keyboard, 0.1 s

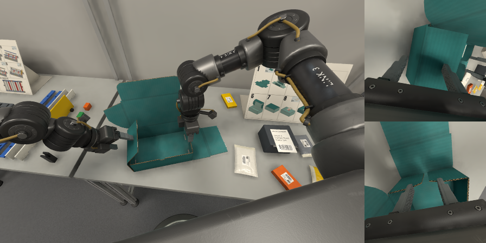R 28 557 368, 0 100 1, 21 1 -98, 51. L -236 527 307, 42 83 36, 84 -50 18, 76. Head -14 52. Camera 651, 0 79 62, 100 0 0

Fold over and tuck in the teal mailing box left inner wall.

L> d9 f7 w2 j1
